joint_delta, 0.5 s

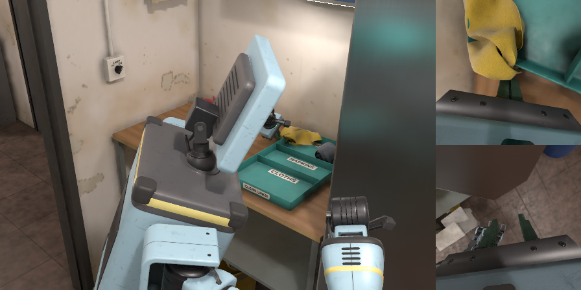R joints 102 46 -58 125 -94 103 48, 432 -179 201, 26 13 -96, 45 -89 0, 43. L joints 92 75 -90 35 -79 39 -87, 450 869 17, 43 40 -81, -59 -55 -59, 2. Torso joints 453. Base. Camera 63 -954 969, 6 88 -47, 100 -6 0

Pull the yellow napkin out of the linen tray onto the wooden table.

R501500500500500500500500 L544516502526452539522498 B500500500
